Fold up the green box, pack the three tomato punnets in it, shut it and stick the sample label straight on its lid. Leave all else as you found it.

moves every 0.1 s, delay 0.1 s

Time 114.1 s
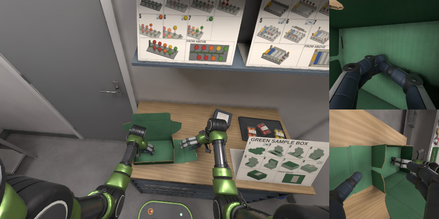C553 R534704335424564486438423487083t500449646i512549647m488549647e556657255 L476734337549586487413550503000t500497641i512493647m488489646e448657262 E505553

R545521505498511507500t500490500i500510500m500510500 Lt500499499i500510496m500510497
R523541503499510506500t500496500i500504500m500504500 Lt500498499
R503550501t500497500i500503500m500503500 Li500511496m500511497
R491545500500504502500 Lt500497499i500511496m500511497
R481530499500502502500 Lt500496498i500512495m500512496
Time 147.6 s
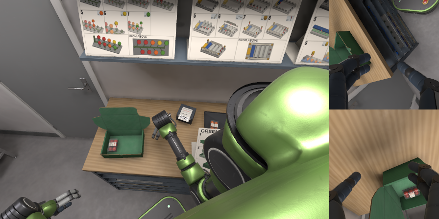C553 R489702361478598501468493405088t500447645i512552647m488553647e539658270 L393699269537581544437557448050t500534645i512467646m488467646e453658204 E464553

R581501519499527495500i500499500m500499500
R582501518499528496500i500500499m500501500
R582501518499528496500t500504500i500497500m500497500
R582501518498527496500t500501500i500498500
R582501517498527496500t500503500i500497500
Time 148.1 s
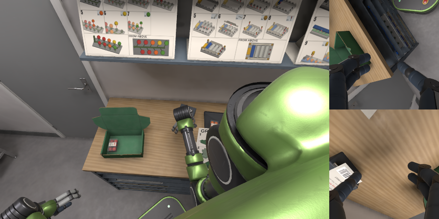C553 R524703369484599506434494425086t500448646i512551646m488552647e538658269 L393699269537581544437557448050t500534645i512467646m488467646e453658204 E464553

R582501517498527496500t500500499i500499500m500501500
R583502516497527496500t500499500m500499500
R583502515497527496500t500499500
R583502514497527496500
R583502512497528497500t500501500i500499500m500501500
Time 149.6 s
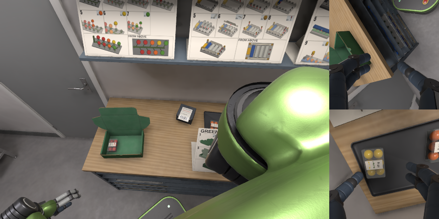C553 R630714382497600500404497528078t500452645i512547646m488547646e565642316 L393699268537582544437557448050t500534645i512467646m488467646e453658204 E464553

R508502498
hold
hold
hold
hold
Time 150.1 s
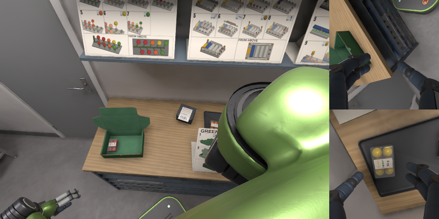C553 R634715382498600501405498530078t500452645i512547646m488547646e570639319 L392699269537582544437557448050t500534645i512467646m488467646e453658204 E464553

R501516499499499500500t500501500i500499500
R501531499498499500500t500504500i500496500m500497500
R500537498t500502500i500498500m500498500
R499531498t500504500i500497500m500497500
R499522498t500499500i500500501m500499500
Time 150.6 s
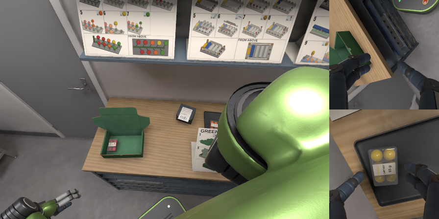C553 R634725382498600499404498529074t500454645i512545646m488546646e572635323 L392699269537582544437557448050t500534645i512467646m488467646e452658204 E464553

R499513498t500499500
hold
R499502498
Ri500500499
Rt500504500i500497499m500496500
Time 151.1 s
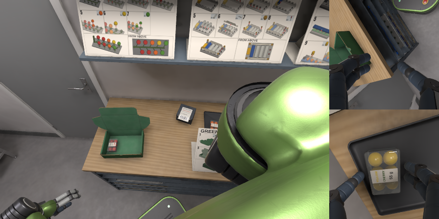C553 R634730382498600499404499529074t500454645i512545647m488545646e575631327 L392699269537582544437557448050t500534645i512467646m488467646e453658204 E464553

R500500499500500501500t500512500i500489499m500488500
Ri500488500m500488500
Rt500508500i500494500m500494500
Rt500503500i500497500m500497500
Rt500506499i500496499m500495499
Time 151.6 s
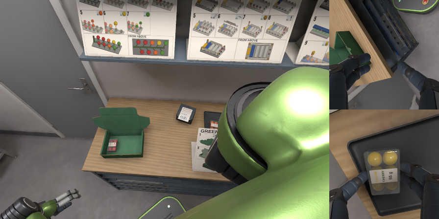C553 R634730382498600499404498529056t500463645i512536646m488536647e575630328 L392699269537582544437557448050t500534645i512467646m488467646e452658204 E464553

R499498498t500508498i500494499m500493499
R500494498
R500489498t500509499i500493499m500492499
R500484499
R500479499
R499473499
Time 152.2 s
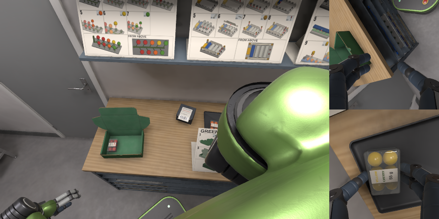C553 R634728382497600499404498529054t500464645i512535646m488535646e574633325 L392699268537582544437557448050t500534645i512467646m488467646e452658204 E464553

R499470498
R500477498
R500487498
R500495499
hold
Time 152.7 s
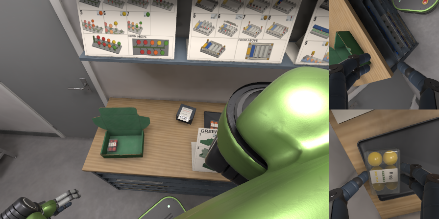C553 R634718382498600499404498529054t500464645i512535646m488535646e571638321 L392699269537582544437557448050t500534645i512467646m488467646e453658204 E464553

hold
hold
hold
R498498498
hold
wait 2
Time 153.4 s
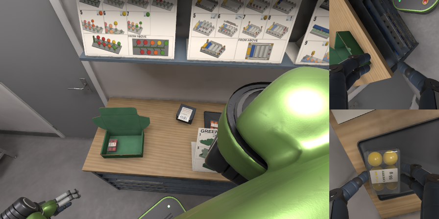C553 R634718382497600499404498529054t500464645i512535646m488535646e570638320 L392699269537582544437557448050t500534645i512467646m488467646e453658204 E464553

hold
R482483503
R462468508500499500500
R443462512500498500500
R433466513500496500500
R428474511500496500500
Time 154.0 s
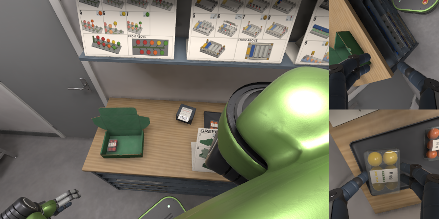C553 R624710385498600499404498528054t500464645i512535646m488535646e563642317 L392699268537582544437557448050t500534645i512467646m488467646e452658204 E464553

R426479509500496500500
R424483506500496501500
R424485503500496501500
R423487499500496501500
R422488496500496501500
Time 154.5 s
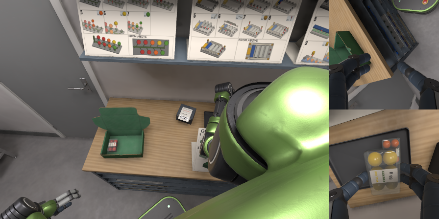C553 R593702389498600499403499522054t500464645i512535646m488535646e549649311 L393699269537582544437557448050t500534645i512467646m488467646e453658204 E464553

R422490494500496501500
R422492491500496501500
R423493488500495500500
R423494486502494500500
R424495483504492500500
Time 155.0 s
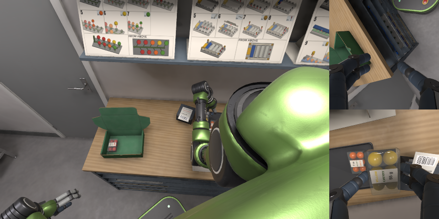C553 R560698387498600499401499517054t500464645i512535646m488535646e539653304 L393699269537582544437557448050t500534645i512467646m488467646e453658204 E464553

R424496481507490501500
R425496479509489501500
R425497477509488502500
R426498475509488503500
R426499474509488504500
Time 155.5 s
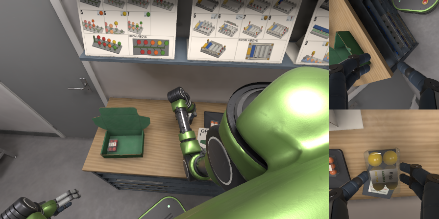C553 R528696379498600509400498502054t500464645i512535646m488535646e532656292 L393699269537582544437557448050t500534645i512467646m488467646e453658204 E464553

R427501473508489506500
R427501472507490507500
R428502472506490507500
R428503471505491508500
R428504471505491509500
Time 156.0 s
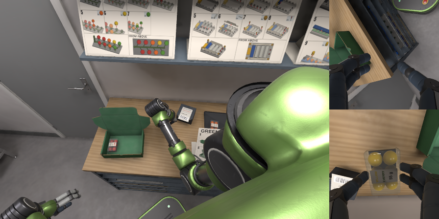C553 R497696369490598520401492486054t500464645i512535646m488535646e530657283 L393699269537582544437557448050t500534645i512467646m488467646e453658204 E464553

R429505471503492509500
R428507471502493510500
R428509473500495509500
R428511475498497509500
R428514479496500508500
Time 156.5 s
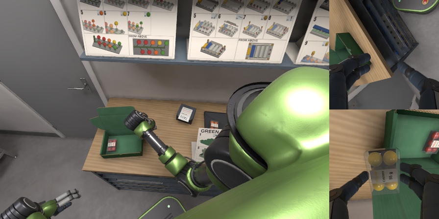C553 R466699357476594522405482475054t500464645i512535646m488535646e526657283 L393699269537582544437557448050t500534645i512467646m488467646e453658204 E464553

R428520486493503505500
R433527493490506500500
R452533498487508493500
R474537500486510487500
R490539501486511483500
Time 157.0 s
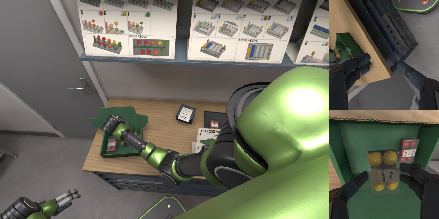C553 R438709351474596514404477482054t500464645i512535646m488535646e507651293 L393699269537582544437557448050t500534645i512467646m488467646e453658204 E464553

R498538500488510484500
R500535500491507487500
R502531499494505491500
R502524499
R503517498498501498500t500506499i500495499m500494499
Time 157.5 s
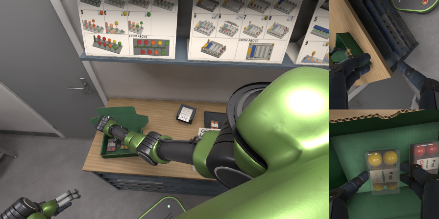C553 R435725351496600500400496497054t500464645i512535646m488535646e487636306 L393699268537582544437557448050t500534645i512467646m488467646e454658204 E464553

R502509499t500502500i500499500m500498500
R502504499t500499500i500501500m500501500
Rt500498500i500502500m500502500
R502499499t500497500i500504500m500504500
Rt500495500i500505500m500505500
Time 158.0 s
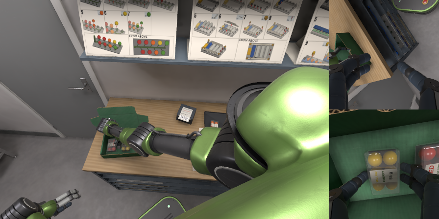C553 R436730351498600498400498498057t500463645i512536646m488536647e481629311 L393699268537581544437557448050t500534645i512467646m488467646e454658204 E464553

Rt500494500i500505500m500506500
Ri500504500
hold
hold
R502496499
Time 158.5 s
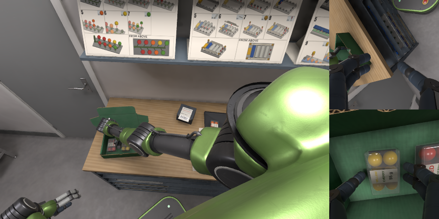C553 R436730351498600498400498498069t500456645i512542646m488542646e481629311 L393699268537581544437557448050t500534645i512467646m488467646e454658204 E464553

R501484499
R501472499501500500500
R502467499504498504500
R503468498507495510500
R504471498509493514500
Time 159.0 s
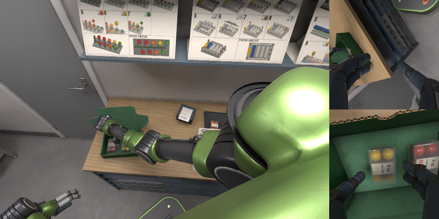C553 R435723351497600500400497497069t500456645i512543646m488543646e487636306 L393699268537581544437557448050t500534645i512467646m488467646e454658204 E464553

R505471498510492515500
R504474498509492514500
R503483499506495510500
R501491499
hold
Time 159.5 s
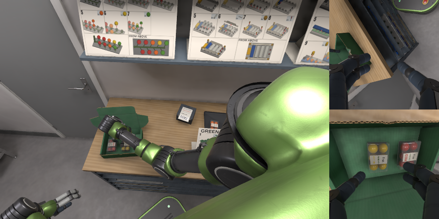C553 R436712351477597511403478486069t500456645i512543646m488543646e503649295 L393699269537581544437557448050t500534645i512467646m488467646e453658204 E464553

R500499500
hold
hold
hold
hold
R503499500
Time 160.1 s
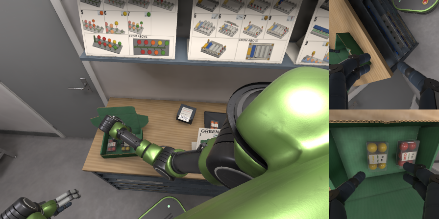C553 R436712351476596511404477485069t500456645i512543646m488543646e505649295 L393699269537581544437557448050t500534645i512467646m488467646e454658204 E464553

hold
hold
hold
R524488498504497502500t500499500i500502500m500501500
R547478497508494503500t500497500i500503500m500503500
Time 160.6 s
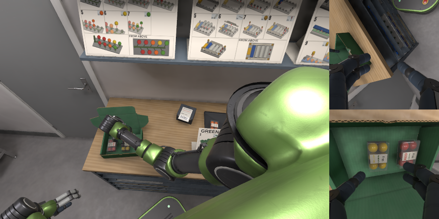C553 R436712351476596511404477485069t500456645i512543646m488543646e505650295 L393699269537581544437557448050t500534645i512467646m488467646e454658204 E464553

R568476499510494502500
R577481503508496500500t500496500i500503500m500504500
R580488508505501498500
R579493513503507497500t500497500i500503500m500503500
R578496516502513497500
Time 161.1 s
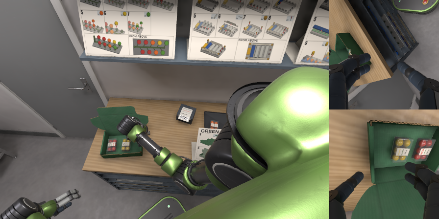C553 R461704353473594519405478477077t500452645i512546646m488547647e525657283 L393699269537581544437557448050t500534645i512467646m488467646e453658205 E464553

R577497518502517498500t500497500i500503500m500503500
R577498519501520498500
R577499520499521498500t500497500i500503500m500503500
R577499521499521498500
R577499523500521498500t500497500i500503500m500503500
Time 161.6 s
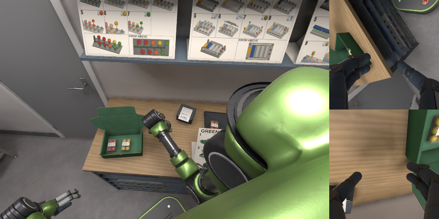C553 R494703361481595526402480500084t500449645i512549646m488550647e536658275 L393699269537581544437557448050t500534645i512467646m488467646e453658204 E464553

R577500524499522498500t500498500i500503500
R576501525499522498500t500497500i500503500m500503500
R576501525499522498500
R576501525499522498500t500497500i500503500m500503500
R577501524499522499500
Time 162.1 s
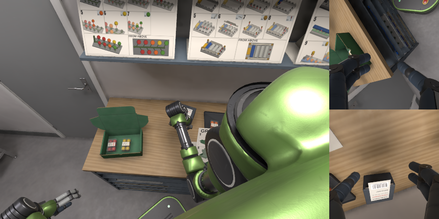C553 R526703371491595528406482530091t500445645i512553646m488553647e536658278 L393699269537581544437557448050t500534645i512467646m488467646e453658204 E464553

R577502524498522499500t500497500i500503500m500503500
R577503524498523500500t500498500
R577505523497524501500t500497500i500503500m500503500
R578508521496524502500t500498500
R577512518494525502500t500497500i500503500m500503500
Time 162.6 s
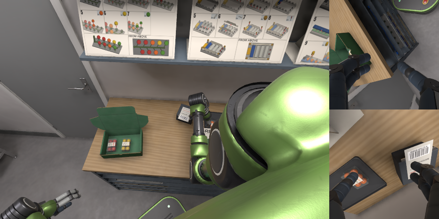C553 R555704381499596527419483556097t500442645i512556646m488556647e538656291 L393699269537581544437557448050t500534645i512467646m488467646e453658204 E464553

R570522513489524503500t500498500
R563530509485522505500i500502500
R545526504486517505500
hold
R509504498
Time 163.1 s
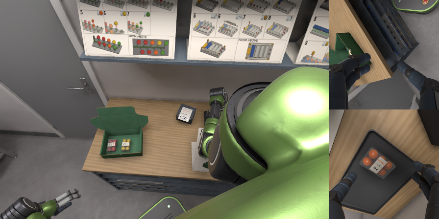C553 R587714387500599511446491584103t500439646i512560647m488559647e550647314 L393699269537582544437557448050t500534645i512467646m488467646e453658204 E464553

hold
hold
hold
hold
hold
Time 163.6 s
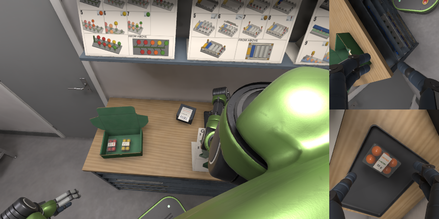C553 R589716387499600508449493586104t500439646i512560647m488559647e552646317 L393699269537582544437557448050t500534645i512467646m488467646e453658204 E464553

R499499500
hold
R498499499
hold
hold
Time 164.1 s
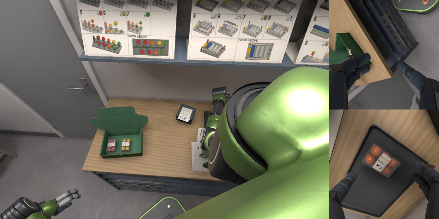C553 R589716387499600508449493586104t500439646i512560647m488559647e552646317 L393699269537582544437557448050t500534645i512467646m488467646e453658204 E464553

hold
R500507498497516501500
R500514497494532501500
R500518497494544502500
R500519498496546501500t500501500i500499500
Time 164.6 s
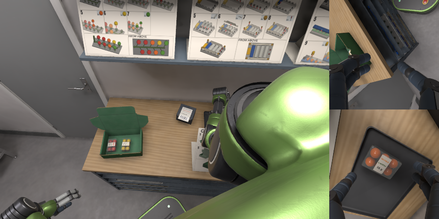C553 R589718387500600505462495593104t500439646i512560647m488559647e554643321 L393699269537582544437557448050t500534645i512467646m488467646e453658204 E464553

R500517498499542501500t500504501i500497501m500497501
R500515497500536500500t500501500i500499500m500501500
R500514497500524500500m500500499
R500514498m500501499
R500512498
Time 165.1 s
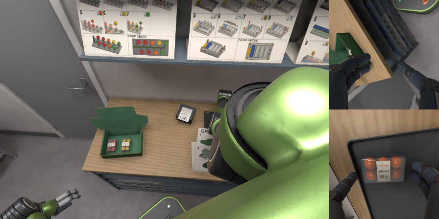C553 R588726386501600502519498598101t500441646i512558647m488559647e560635329 L393699268537582544437557448050t500534645i512467646m488467646e453658204 E464553

R499510499t500504500i500496500m500496500
Rt500512500i500488500m500487500
Ri500488500
Rt500503500i500498500m500498500
R500499498t500505500i500497500m500497500
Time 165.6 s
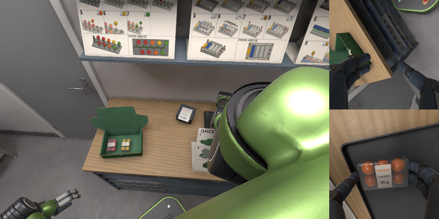C553 R588730386501600501522498597085t500448646i512550647m488550646e563631334 L393699268537582544437557448050t500534645i512467646m488467646e453658204 E464553

Rt500509500i500495500m500494500
R500498498i500494500
R500494499t500510500i500491500m500491500
R500489499500499500500m500490500
R500484500500492500500
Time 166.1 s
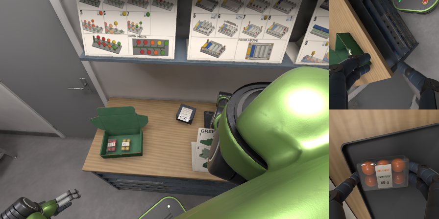C553 R588730386501600502522498597084t500449645i512550647m488550646e562632333 L393699268537582544437557448050t500534645i512467646m488467646e453658204 E464553

R499480502500483500500
R498477506500470500500
R496475509500458500500
R492473511500450500500
R490474511500449500500
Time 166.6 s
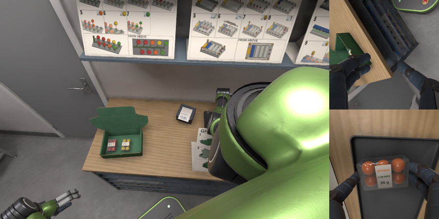C553 R588722389500600502492498600083t500449645i512550646m488550646e558636329 L393699268537582544437557448050t500534645i512467646m488467646e453658204 E464553

R492481508500463500500
R495489503
hold
hold
R500499499500500499500
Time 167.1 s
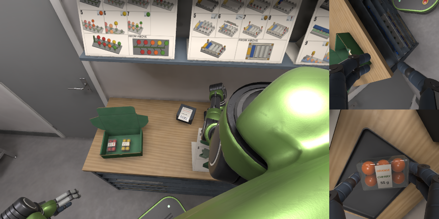C553 R586715392499600502447498585083t500449645i512550646m488550646e553641325 L393699269537582544437557448050t500534645i512467646m488467646e453658204 E464553

hold
hold
R489486497505492498500
R479473494511483496500
R469463490514476495500
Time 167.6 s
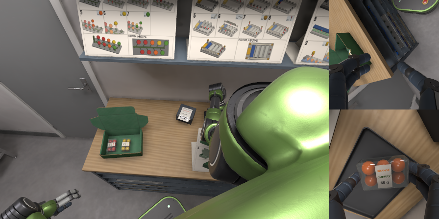C553 R585714392500600503445498584083t500449645i512550646m488550646e551642323 L393699268537582544437557448050t500534645i512467646m488467646e453658204 E464553

R457462485509468495500
R444464480502460496500
R434471475495456497500
R430478472491456498500
R428484469490457499500
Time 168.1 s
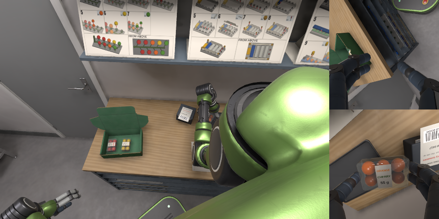C553 R566700387501599513412495548083t500449645i512550646m488550646e540653303 L393699269537582544437557448050t500534645i512467646m488467646e453658204 E464553

R428487468490457500500
R428490466493455500500
R427493466496453500500
R427496465498451501500
R427497466499450501500
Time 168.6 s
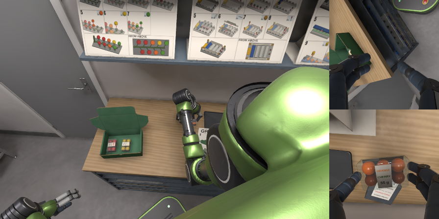C553 R535695373499600501401499485083t500449645i512550646m488550646e534657287 L393699269537582544437557448050t500534645i512467646m488467646e453658204 E464553

R426500467499449501500
R426501468500449501500
R425504470500450501500
R424505472500450501500
R423508476499450501500
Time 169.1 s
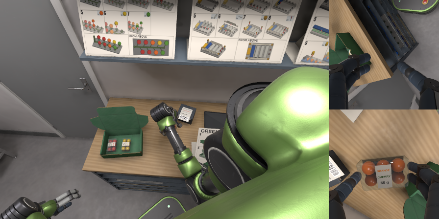C553 R503695360500600499437499422083t500449645i512550646m488550646e536658275 L393699269537582544437557448050t500534645i512467646m488467646e453658204 E464553

R423510479499450501500
R422514485499459502500
R422518490500470502500
R424525497500483502500
R430531504
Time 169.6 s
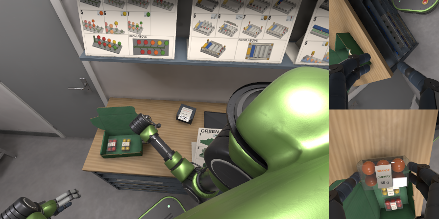C553 R474699353501600498494498400083t500449645i512550646m488550646e532658278 L393699269537582544437557448050t500534645i512467646m488467646e453658205 E464553

R450525505
hold
R491504501
hold
hold
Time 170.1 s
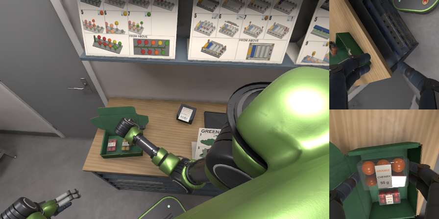C553 R452708353501600498504498400083t500449645i512550646m488550646e522656285 L393699268537582544437557448050t500534645i512467646m488467646e454658204 E464553

hold
R500521500
R500541500
R500551499
R501546499
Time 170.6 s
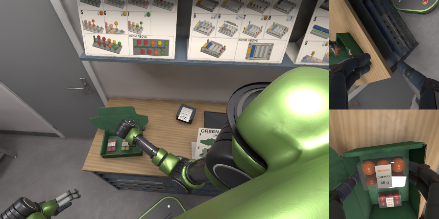C553 R451714354500600498504498400083t500449645i512550646m488550646e521656285 L393699269537582544437557448050t500534645i512467646m488467646e453658204 E464553

R501534499
R500524499
R496515499500499501500
R491508499500498501500
R492504499
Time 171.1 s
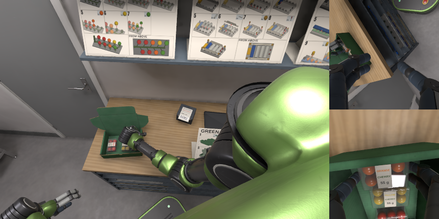C553 R451729353500600498504498400083t500449645i512550646m488550646e519655286 L393699269537582544437557448050t500534645i512467646m488467646e453658204 E464553

R495502499500499500500t500508500i500494500m500493500
Rt500503500i500498500m500498500
Rt500499500i500501500m500501500
Rt500498500i500502500m500502500
Rt500497500i500503500m500503500
Rt500496500i500504500m500504500
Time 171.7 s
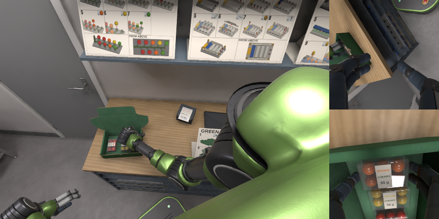C553 R449730353500600498506498400087t500447645i512551646m488552646e518655287 L393699269537582544437557448050t500534645i512467646m488467646e453658204 E464553

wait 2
R501497500
R501485499
R501470499 L501498502501502501500
R501454499 L501493512506513504500
R501443499 L500486525511525508500
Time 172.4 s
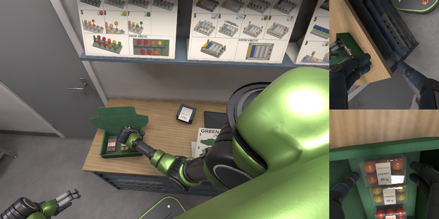C553 R449726353500600498506498400094t500444645i512555646m488555646e519655287 L393699269537581544436557448050t500534645i512467646m488467646e453658204 E464553

R504435494 L499481534515533511500
R506435488498498501500t500505500i500495500m500495500 L498479538517536513500
R505450479491491507500t500504501i500497501m500497501 L497478539517537515500
R504466476483484515500t500508501i500495501m500494501 L497477539517536518500
R515471487481482523500t500505500i500495500m500494500 L495476539517535520500
